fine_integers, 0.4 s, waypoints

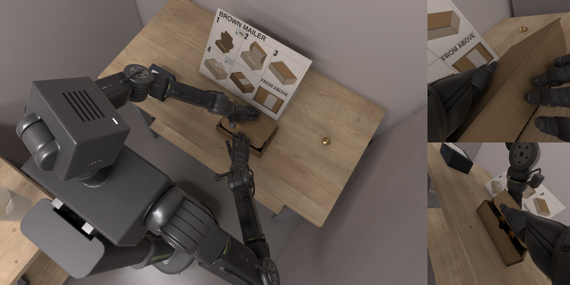R 382 -158 84, 16 10 -98, 84 51 19, 25, tips 47 87 62, 23 121 82, 3 128 86, -14 122 80, -33 103 71. L 514 -102 56, -21 -20 -96, -92 37 13, 25, tips 47 -88 62, 22 -122 79, 4 -129 86, -15 -121 82, -33 -104 71. Base. Camera 75 -285 1200, 26 19 -95, 58 -82 -1
38229,-15846,8356,14854,26479,2579,2459,4716,8719,6236,2269,12055,8155,308,12820,8639,-1351,12228,8044,-3337,10339,7140,51412,-10232,5591,16182,-23481,646,2505,4682,-8764,6196,2237,-12183,7945,375,-12875,8578,-1534,-12112,8166,-3329,-10355,7141,0,0,0

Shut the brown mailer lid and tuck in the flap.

38212,-15815,6201,14932,26569,2400,2487,4631,8663,6304,2262,12053,8158,265,12843,8614,-1627,12079,8190,-3335,10346,7131,51543,-10208,4124,16682,-24534,1848,2422,4671,-8667,6293,2255,-11966,8197,380,-12873,8580,-1617,-12104,8197,-3429,-10255,6941,11,19,-1
